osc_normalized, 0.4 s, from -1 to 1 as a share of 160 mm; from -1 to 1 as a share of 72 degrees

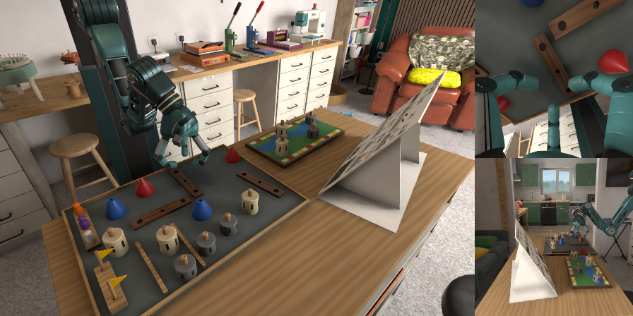R 486 113 76, 0 0 -100, -72 -69 0, 47, tips 0 -32 137, 27 16 136, -27 16 136. Base. Camera 1065 2 470, -76 35 -56, 43 90 -2

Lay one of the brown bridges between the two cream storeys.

[-0.004, -0.002, -0.323, -0.004, -0.004, -0.007, 0.36, 0.000, 0.000, 0.000, 0.000, 0.000, 0.000, 0.000, 0.000, 0.000, 0.000, 0.000, 0.000]
